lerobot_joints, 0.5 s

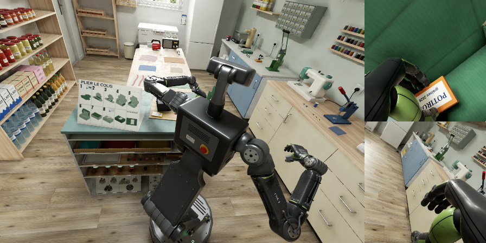R joints -17 47 37 127 83 -64 -21, 391 -342 1013, 36 21 -91, 78 45 42, 47, tips 15 16 125, 21 77 125, 4 78 125, -12 78 121, -28 80 109. L joints 39 80 -39 110 96 -58 -21, 430 336 974, 0 0 -100, -72 69 0, 39, tips 15 -19 125, 21 -73 125, 5 -73 126, -13 -71 121, -28 -69 109. Torso joints 442. Base. Camera -546 -270 1701, 61 47 -63, 68 -72 12
{"right_j1.pos": -17.3, "right_j2.pos": 46.8, "right_j3.pos": 37.2, "right_j4.pos": 127.0, "right_j5.pos": 82.9, "right_j6.pos": -64.4, "right_j7.pos": -21.1, "right_grip.pos": 49, "right_thumb_x.pos": 15.2, "right_thumb_y.pos": 15.6, "right_thumb_z.pos": 124.6, "right_index_x.pos": 21.2, "right_index_y.pos": 77.1, "right_index_z.pos": 125.3, "right_middle_x.pos": 3.6, "right_middle_y.pos": 77.9, "right_middle_z.pos": 124.9, "right_ring_x.pos": -12.4, "right_ring_y.pos": 77.8, "right_ring_z.pos": 121.4, "right_little_x.pos": -28.0, "right_little_y.pos": 80.4, "right_little_z.pos": 108.9, "left_j1.pos": 38.8, "left_j2.pos": 80.4, "left_j3.pos": -39.1, "left_j4.pos": 110.1, "left_j5.pos": 95.7, "left_j6.pos": -57.8, "left_j7.pos": -21.2, "left_grip.pos": 40, "left_thumb_x.pos": 15.0, "left_thumb_y.pos": -19.4, "left_thumb_z.pos": 124.5, "left_index_x.pos": 20.8, "left_index_y.pos": -72.9, "left_index_z.pos": 125.3, "left_middle_x.pos": 4.6, "left_middle_y.pos": -73.2, "left_middle_z.pos": 125.5, "left_ring_x.pos": -12.8, "left_ring_y.pos": -71.4, "left_ring_z.pos": 121.1, "left_little_x.pos": -27.8, "left_little_y.pos": -69.2, "left_little_z.pos": 109.1, "t1.pos": 441.9, "forward.pos": 0.0, "left.pos": 0.0, "turn_left.pos": 0.0}

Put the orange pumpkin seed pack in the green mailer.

{"right_j1.pos": -17.4, "right_j2.pos": 46.8, "right_j3.pos": 37.2, "right_j4.pos": 127.0, "right_j5.pos": 82.9, "right_j6.pos": -64.4, "right_j7.pos": -21.1, "right_grip.pos": 49, "right_thumb_x.pos": 15.3, "right_thumb_y.pos": 15.9, "right_thumb_z.pos": 123.8, "right_index_x.pos": 21.2, "right_index_y.pos": 77.1, "right_index_z.pos": 125.3, "right_middle_x.pos": 3.7, "right_middle_y.pos": 77.2, "right_middle_z.pos": 125.0, "right_ring_x.pos": -12.3, "right_ring_y.pos": 77.6, "right_ring_z.pos": 121.3, "right_little_x.pos": -27.9, "right_little_y.pos": 80.4, "right_little_z.pos": 108.8, "left_j1.pos": 35.9, "left_j2.pos": 81.5, "left_j3.pos": -41.1, "left_j4.pos": 116.0, "left_j5.pos": 87.9, "left_j6.pos": -52.0, "left_j7.pos": -10.0, "left_grip.pos": 25, "left_thumb_x.pos": 17.0, "left_thumb_y.pos": -38.2, "left_thumb_z.pos": 120.5, "left_index_x.pos": 21.0, "left_index_y.pos": -63.3, "left_index_z.pos": 123.7, "left_middle_x.pos": 4.7, "left_middle_y.pos": -68.0, "left_middle_z.pos": 124.4, "left_ring_x.pos": -12.8, "left_ring_y.pos": -70.7, "left_ring_z.pos": 121.1, "left_little_x.pos": -27.7, "left_little_y.pos": -69.0, "left_little_z.pos": 109.1, "t1.pos": 441.9, "forward.pos": -0.2, "left.pos": 0.0, "turn_left.pos": 0.0}
